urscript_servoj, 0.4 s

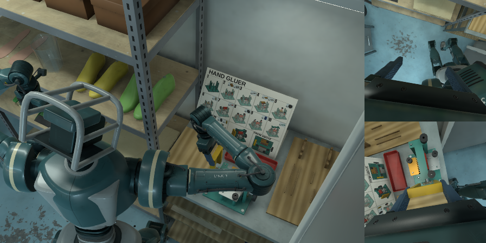R joints 70 85 -66 134 -96 113 -22, 282 -394 220, -13 -32 -94, -93 36 0, 74. L joints 130 61 -75 129 -40 112 -118, 229 221 432, 0 0 -100, -34 -94 0, 110. Torso joints 389. Base. Camera -504 -398 1421, 61 10 -79, 14 -99 -2
servoj([1.2191, 1.4879, -1.1598, 2.3348, -1.6811, 1.9640, -0.3866]) # right
rq_move(84) # right
servoj([2.2613, 1.0581, -1.3118, 2.2588, -0.7033, 1.9496, -2.0631]) # left
rq_move(0) # left
set_torso([0.389])
set_base([0.000, 0.000, 0.0000])

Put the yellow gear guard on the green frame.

servoj([1.1997, 1.4852, -1.1737, 2.3350, -1.7048, 1.9416, -0.3817]) # right
rq_move(107) # right
